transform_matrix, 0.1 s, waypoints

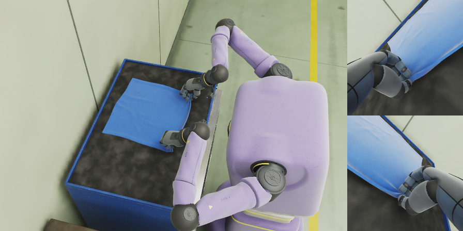R 455 -122 14, 6 0 -100, 99 -10 6, 3, tips 18 34 102, 26 53 104, 7 53 104. L 473 138 14, 6 0 -100, -99 10 -6, 3, tips 18 -35 102, 26 -53 104, 7 -53 104. Camera 299 835 1160, 14 -59 -80, -97 -24 0
right matrix: 0.102 0.993 0.060 0.455 0.995 -0.102 -0.002 -0.122 0.004 0.060 -0.998 0.014; gripper: 0.003; thumb: 0.018 0.034 0.102; index: 0.026 0.053 0.104; middle: 0.007 0.053 0.104
left matrix: -0.096 -0.994 0.056 0.473 -0.995 0.096 -0.002 0.138 -0.003 -0.056 -0.998 0.014; gripper: 0.003; thumb: 0.018 -0.035 0.102; index: 0.026 -0.053 0.104; middle: 0.007 -0.053 0.104

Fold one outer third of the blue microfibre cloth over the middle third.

right matrix: 0.094 0.994 0.050 0.459 0.996 -0.094 -0.005 -0.123 0.000 0.050 -0.999 0.012; gripper: 0.000; thumb: 0.018 0.040 0.100; index: 0.026 0.046 0.102; middle: 0.007 0.051 0.104
left matrix: -0.096 -0.994 0.055 0.477 -0.995 0.096 -0.009 0.138 0.004 -0.056 -0.998 0.012; gripper: 0.001; thumb: 0.018 -0.039 0.101; index: 0.026 -0.047 0.102; middle: 0.007 -0.051 0.105
